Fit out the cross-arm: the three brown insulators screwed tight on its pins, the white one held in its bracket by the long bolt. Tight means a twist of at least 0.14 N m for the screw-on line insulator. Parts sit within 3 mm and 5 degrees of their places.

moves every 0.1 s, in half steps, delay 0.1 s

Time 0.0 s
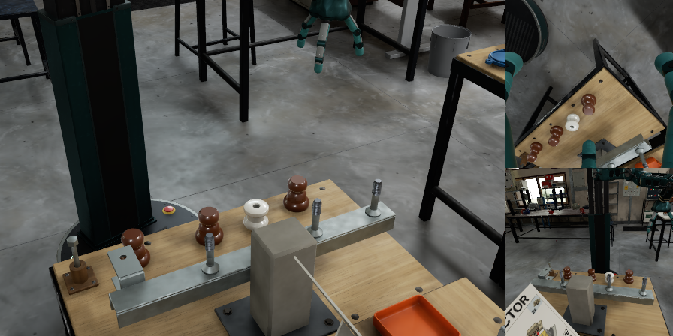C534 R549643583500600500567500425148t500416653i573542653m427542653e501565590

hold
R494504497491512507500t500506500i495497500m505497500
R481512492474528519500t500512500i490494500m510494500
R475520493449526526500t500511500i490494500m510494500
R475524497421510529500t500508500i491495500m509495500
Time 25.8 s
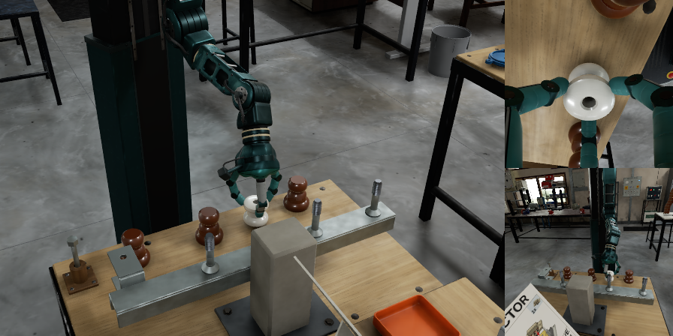C534 R507701513500600500481500598050t500467651i529517651m471517651e465625580

R463398474500516500500
R443412454500526500500
R420440436500534502500
R407468426500538502500
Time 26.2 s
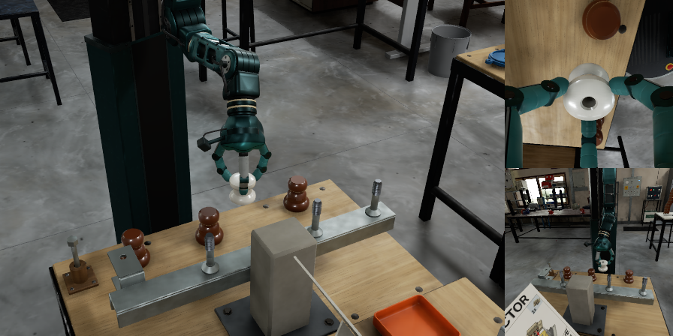C534 R497682506501600500496500600050t500467651i529517651m471517651e464625582

R403488422500538502500
R401498423500536502500
R399500421500536502500
R399500421498532502500
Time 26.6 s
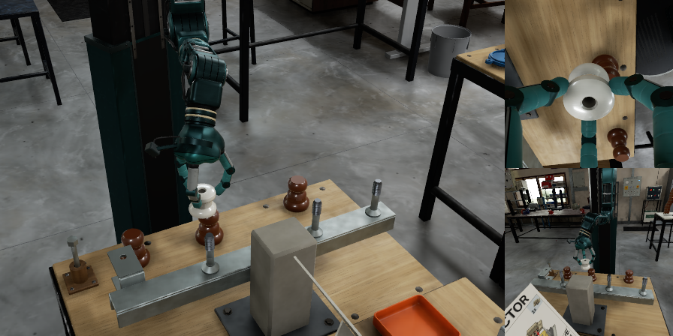C534 R476680489501600501524499597050t500467651i529517651m471517651e467625572

R399500421498530502500
R399502423498526502500
R401502423498524502500
R410502430500520502500
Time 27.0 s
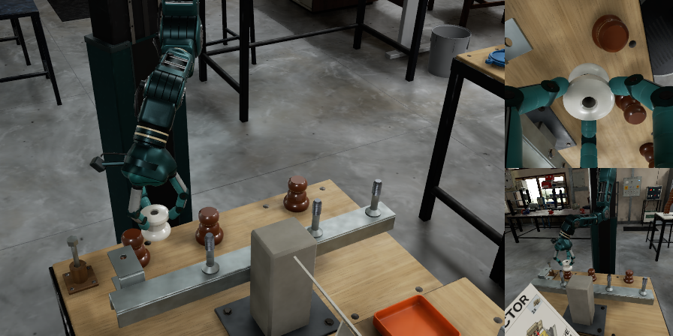C534 R457680474501600500542499591050t500467651i529517651m471517651e465622556

R423502440500516502500
R447514460498510502500t500525489i469482483m531482483
R469522477498506502500
R489516491
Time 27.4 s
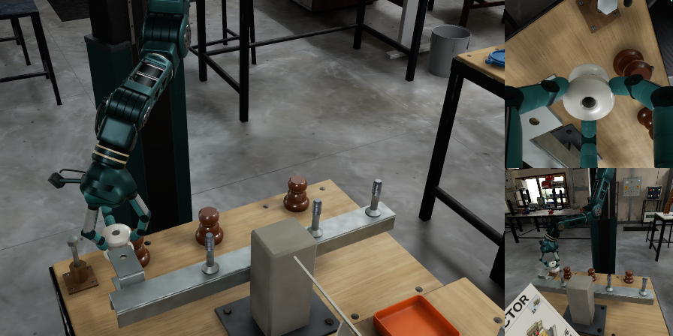C534 R440683461501600501553499585050t500467651i529517651m471517651e460616541

R498504498
hold
R500498500498500500500
hold
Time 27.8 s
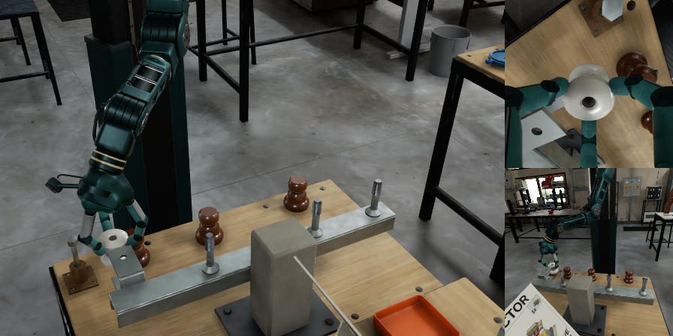C534 R440684460500600500554500584050t500467651i529517651m471517651e459615539

hold
R503498494
R508498485
R511498477
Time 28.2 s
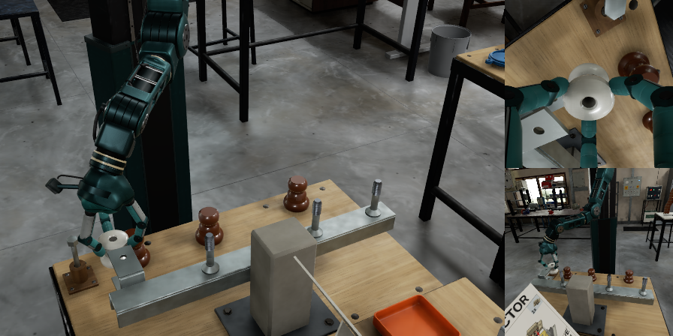C534 R440684459500600500554500584050t500467651i529517651m471517651e459615539

R515500474
R515498472
R515498472
R515498472
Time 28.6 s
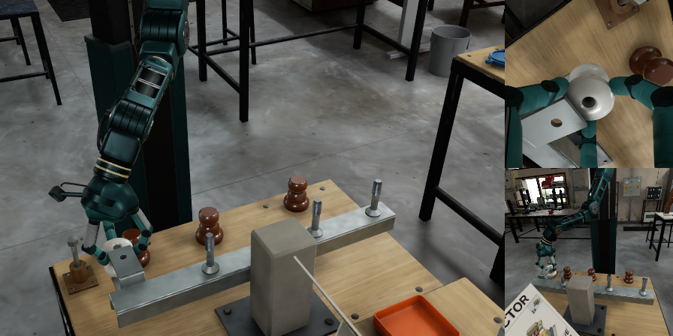C534 R443684453500600500554500584050t500467651i529517651m471517651e460612533

R515496472
R513496472
R513498474
R510502483t500526489m531481482
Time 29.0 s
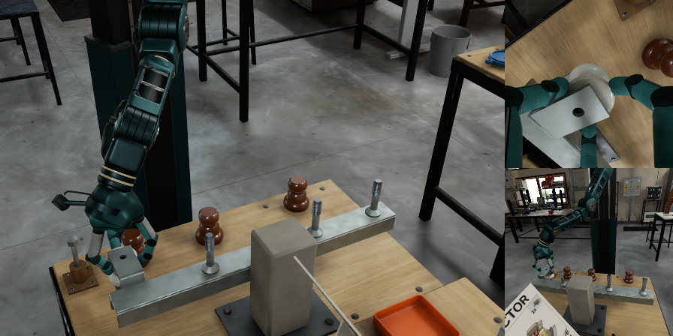C534 R446684447500600500554500584050t500467651i529517651m471517651e461606525

R505504491
hold
R500498500
hold
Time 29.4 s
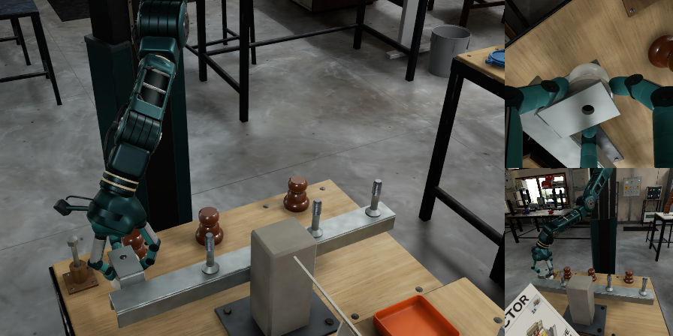C534 R447685445500600500554500584050t500467651i529517651m471517651e461603521

hold
R500500500t500513495i483490493m517490493
R500500500500502500500t500499500i499500500m501500500
R500498500500504500500i501500500m499500500
R500494500500504500500t500499500i501501500m499501500
R500470500t500499500i501501500m499501500
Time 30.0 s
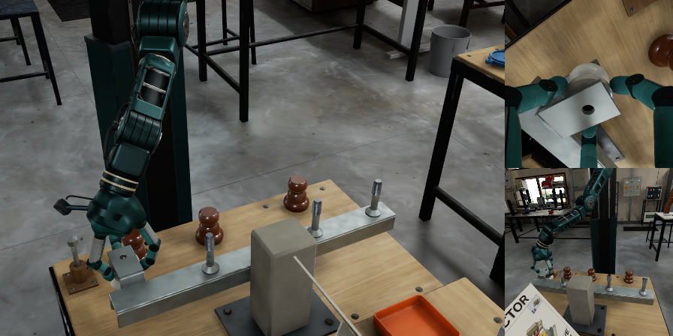C534 R447685445500600500555500583054t500465652i530517652m470517652e461603521

R494448505500498500500t500498500i502501500m498501500
R471454525500496500500t500492500i507504500m493504500
R443472547500494500500t500492500i507504500m492504500
R422496561i506503501
